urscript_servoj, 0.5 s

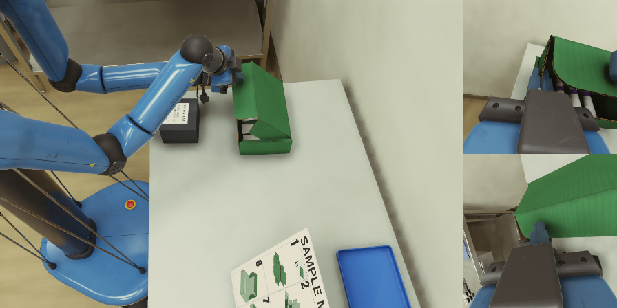R joints -37 26 96 0 -86 45, 570 154 1059, 47 36 -80, -3 -91 -42, 0. L joints 1 -6 99 4 -15 -2, 613 218 976, 98 -1 -21, 0 -100 4, 6. Torso joints 747. Base. Camera 482 -560 1827, 5 51 -86, 100 -9 0
servoj([-0.6461, 0.4528, 1.6777, -0.0004, -1.4947, 0.7923]) # right
rq_move(255) # right
servoj([0.0127, -0.1131, 1.7267, 0.0728, -0.2565, -0.0372]) # left
rq_move(238) # left
set_torso([0.747])
set_base([0.000, 0.000, 0.0000])

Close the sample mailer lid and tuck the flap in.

servoj([-0.6570, 0.4179, 1.6856, -0.0232, -1.4555, 0.8143]) # right
servoj([0.0124, -0.1128, 1.7289, 0.0691, -0.2605, -0.0340]) # left
rq_move(254) # left
